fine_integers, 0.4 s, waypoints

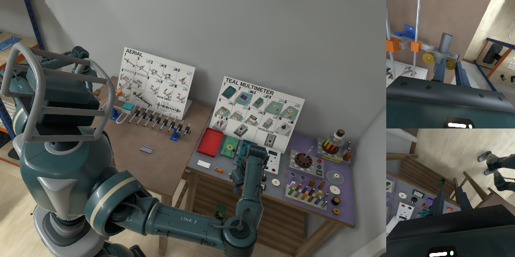R 461 -381 182, 0 0 -100, -92 39 0, 32. L 389 553 131, 0 0 -100, -49 87 0, 23. Base. Camera -141 -558 1056, 57 42 -71, 68 -73 11
46057,-38090,18211,17405,-26150,-19,3170,38853,55320,13130,-7906,30396,-32,2291,0,0,0

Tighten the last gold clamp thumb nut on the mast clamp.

46066,-38113,18221,17408,-26153,-24,3169,38868,55216,13130,-8075,30347,-31,3791,-1,0,0
